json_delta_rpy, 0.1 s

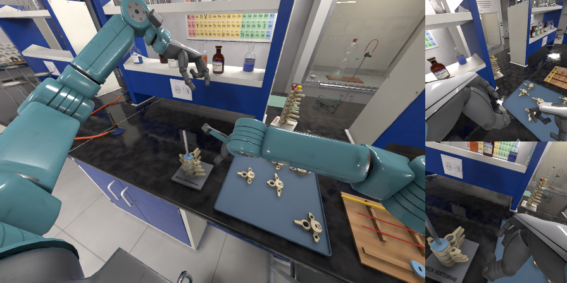R 468 148 168, -2 45 -89, 99 -11 -8, 28, tips 16 17 107, 16 76 107, 6 44 73. L 547 260 376, -18 -47 -86, -93 36 0, 29, tips 15 -16 124, 15 -78 125, 7 -44 74. Base. Head 23 40. Camera 129 34 526, 71 30 -64, 40 -92 0

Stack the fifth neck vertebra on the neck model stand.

{"right": {"position": {"x": 5.1, "y": -29.1, "z": 1.7}, "rotation": {"roll": -0.2, "pitch": 1.1, "yaw": -5.1}}, "left": {"position": {"x": 9.7, "y": -27.4, "z": 0.3}, "rotation": {"roll": -0.3, "pitch": 0.2, "yaw": 2.5}}}
